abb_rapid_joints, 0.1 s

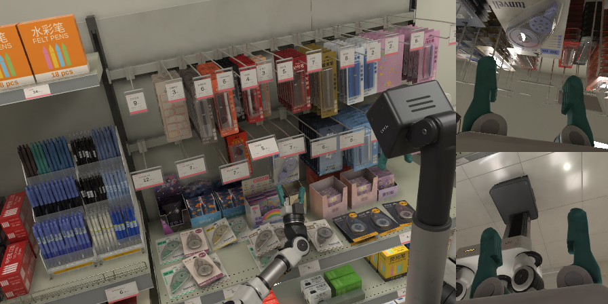R joints 79 36 99 77 143 -106 -170, 418 -293 355, 0 0 -100, 0 -100 0, 72. L joints 29 118 95 93 -73 -50 91, 613 -45 223, 75 -26 60, 2 93 37, 72. Torso joints 666. Camera -460 372 963, 88 -18 -45, -27 -95 -13
T_ROB_R: MoveAbsJ [78.9,35.7,98.6,76.6,143.1,-105.9,-169.9], vmax, fine, tool0;
T_ROB_R: g_MoveTo 72.0;
T_ROB_L: MoveAbsJ [29.0,118.0,95.2,92.7,-73.3,-49.5,91.0], vmax, fine, tool0;
T_ROB_L: g_MoveTo 71.5;
Set_torso [665.6];

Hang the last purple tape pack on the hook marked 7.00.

T_ROB_R: MoveAbsJ [78.9,35.8,98.6,76.7,143.0,-105.8,-169.9], vmax, fine, tool0;
T_ROB_L: MoveAbsJ [37.4,118.7,90.6,101.2,-68.1,-49.4,87.7], vmax, fine, tool0;
T_ROB_L: g_MoveTo 72.0;
